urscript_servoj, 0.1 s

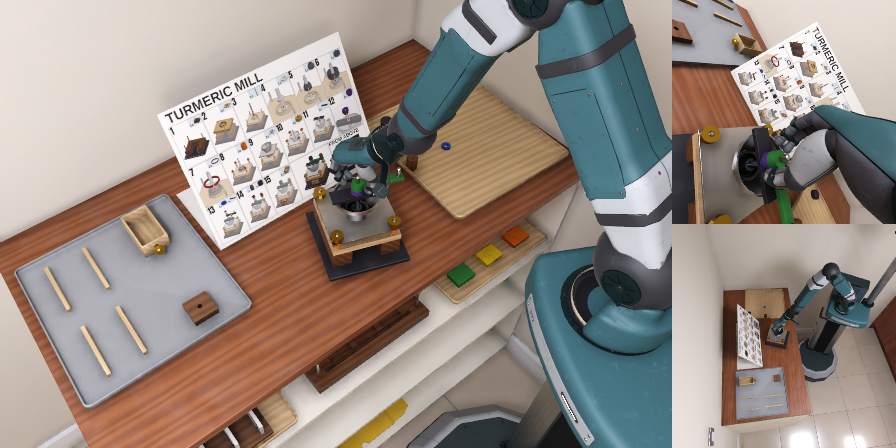R joints 58 32 127 -17 -17, 325 -412 167, -13 -13 -98, 72 -70 -1, 35, tips 15 22 125, 24 72 125, 6 72 125. Torso joints 861. Base. Camera 485 351 1029, -10 -61 -78, -99 17 -1
servoj([1.0082, 0.5588, 2.2123, -0.2917, -0.2963])
rq_move(161)
set_thumb([0.015, 0.022, 0.125])
set_index([0.024, 0.072, 0.125])
set_middle([0.006, 0.072, 0.125])
set_torso([0.861])
set_base([0.000, 0.000, 0.0000])

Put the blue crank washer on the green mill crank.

servoj([1.0093, 0.5389, 2.2137, -0.2702, -0.2853])
rq_move(158)
set_index([0.024, 0.073, 0.125])
set_middle([0.006, 0.072, 0.126])
set_base([0.000, 0.000, 0.0001])
